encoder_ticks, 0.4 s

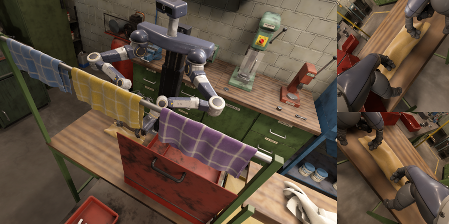R joints 38 73 -100 107 42 -66 58, 470 -67 25, -5 -2 -100, 94 34 -5, 56, tips 15 11 125, 24 82 125, 7 82 125, -10 40 66, -21 39 60. L joints 45 75 -101 106 48 -58 48, 481 98 23, -5 2 -100, -91 40 5, 56, tips 14 -11 125, 24 -82 125, 6 -82 125, -10 -40 66, -21 -39 59. Torso joints 558. Base. Camera 1132 449 873, -71 -24 -66, -44 89 15
2486,2875,915,3261,2530,1301,2702,56,15,11,125,24,82,125,7,82,125,-10,40,66,-21,39,60,2559,2901,897,3249,2590,1384,2592,56,14,-11,125,24,-82,125,6,-82,125,-10,-40,66,-21,-39,59,558,0,0,2048

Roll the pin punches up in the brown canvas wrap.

2486,2861,903,3253,2513,1311,2703,56,15,12,125,24,82,125,7,82,125,-10,40,66,-21,39,60,2558,2886,886,3238,2573,1394,2592,56,15,-12,125,24,-82,125,6,-83,125,-10,-40,66,-21,-39,60,558,0,0,2048
